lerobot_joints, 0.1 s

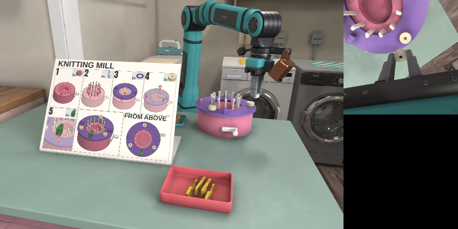R joints -32 0 96 0 84 -27, 574 317 154, 0 0 -100, -85 52 0, 24. Camera 1497 212 399, -92 -20 -35, -21 98 1
{"j1.pos": -31.7, "j2.pos": 0.5, "j3.pos": 95.7, "j4.pos": 0.0, "j5.pos": 83.6, "j6.pos": -27.0, "grip.pos": 22}

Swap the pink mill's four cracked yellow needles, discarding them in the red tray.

{"j1.pos": -30.2, "j2.pos": -2.8, "j3.pos": 98.0, "j4.pos": 0.0, "j5.pos": 84.6, "j6.pos": -55.5, "grip.pos": 0}
